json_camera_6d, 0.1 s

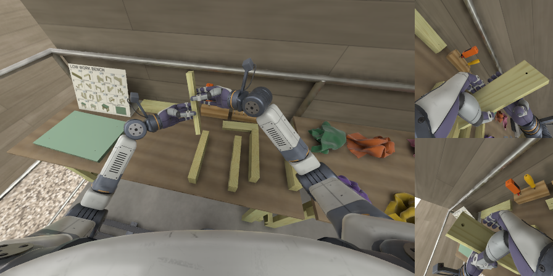R -42 -160 514, -99 7 9, 4 -50 86, 85, tips 15 -3 125, 21 97 126, 4 97 125, -13 97 122, -27 96 106. L -54 -111 545, 99 -7 -8, -3 51 -86, 57, tips 13 -10 124, 22 -82 125, 4 -83 125, -12 -84 121, -28 -77 109. Base. Head 0 52. Camera 684, 0 -62 -79
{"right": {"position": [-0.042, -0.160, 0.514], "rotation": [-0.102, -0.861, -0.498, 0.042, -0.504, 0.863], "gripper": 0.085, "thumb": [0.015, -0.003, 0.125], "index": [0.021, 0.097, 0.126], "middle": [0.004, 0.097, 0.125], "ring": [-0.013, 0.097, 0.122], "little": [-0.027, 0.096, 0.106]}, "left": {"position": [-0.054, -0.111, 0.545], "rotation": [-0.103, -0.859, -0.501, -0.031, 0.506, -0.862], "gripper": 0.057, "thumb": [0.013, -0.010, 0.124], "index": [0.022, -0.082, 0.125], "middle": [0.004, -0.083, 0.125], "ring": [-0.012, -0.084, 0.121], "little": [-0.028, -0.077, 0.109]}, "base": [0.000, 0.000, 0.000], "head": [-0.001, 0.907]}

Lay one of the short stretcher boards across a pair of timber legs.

{"right": {"position": [-0.046, -0.160, 0.515], "rotation": [-0.103, -0.861, -0.497, 0.043, -0.503, 0.863], "gripper": 0.086, "thumb": [0.015, -0.003, 0.125], "index": [0.021, 0.097, 0.126], "middle": [0.004, 0.098, 0.125], "ring": [-0.012, 0.097, 0.122], "little": [-0.028, 0.098, 0.106]}, "left": {"position": [-0.053, -0.111, 0.545], "rotation": [-0.103, -0.859, -0.501, -0.031, 0.506, -0.862], "gripper": 0.042, "thumb": [0.020, -0.063, 0.105], "index": [0.021, -0.051, 0.117], "middle": [0.005, -0.065, 0.121], "ring": [-0.012, -0.076, 0.121], "little": [-0.028, -0.077, 0.109]}, "base": [0.000, 0.000, -0.001], "head": [-0.003, 0.907]}
